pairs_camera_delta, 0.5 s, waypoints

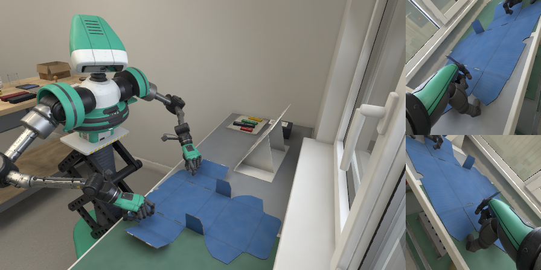R -231 310 947, 17 88 44, 98 -20 1, 36, tips 12 11 112, 15 82 113, 6 43 74, -10 40 66, -21 39 59. L -61 183 1222, 6 96 27, -43 -22 88, 37, tips 13 -12 112, 15 -82 113, 6 -44 74, -10 -41 66, -21 -39 59. Base. Camera 710, 3 -90 -44

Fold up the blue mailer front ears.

R: position x=+4 y=+0 z=+7 rotation rx=+0.3 ry=-0.4 rz=-0.3 grip=+1 thumb thumb_x=+6 thumb_y=+0 thumb_z=+1 index index_x=+0 index_y=+0 index_z=+0 middle middle_x=+0 middle_y=+0 middle_z=+0 ring ring_x=+0 ring_y=+0 ring_z=+1 little little_x=-1 little_y=+0 little_z=+0 | L: position x=-4 y=+5 z=-5 rotation rx=-0.3 ry=-0.6 rz=-0.1 grip=+1 thumb thumb_x=+6 thumb_y=+1 thumb_z=+0 index index_x=+0 index_y=+0 index_z=+0 middle middle_x=+0 middle_y=+1 middle_z=+0 ring ring_x=+0 ring_y=+1 ring_z=+0 little little_x=+0 little_y=+0 little_z=+0 | base forward=+0 left=+0 turn_left=+0.0
